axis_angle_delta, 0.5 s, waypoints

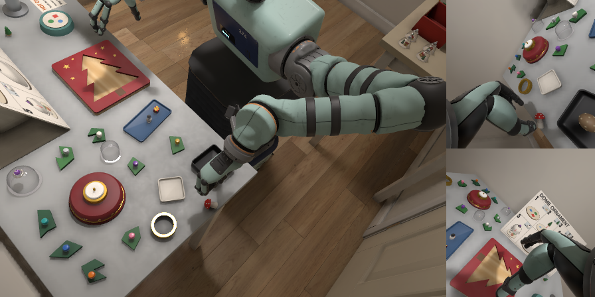R 459 -111 198, 0 0 -100, 100 0 0, 81, tips 13 -10 103, 18 89 104, 3 90 105. L 496 302 85, -6 13 -99, -100 3 6, 23, tips 13 -14 105, 13 -63 105, 5 -37 63. Base. Camera 754 443 725, -45 -26 -85, -74 64 20

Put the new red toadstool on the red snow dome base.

right position: 0.0 0.0 0.0
left position: 0.7 0.8 -2.0; rotation: 0.28 0.02 0.96 32.3; gripper: 2.0; thumb: 0.0 -0.2 0.0; index: 0.0 0.0 0.0; middle: 0.0 0.0 0.0
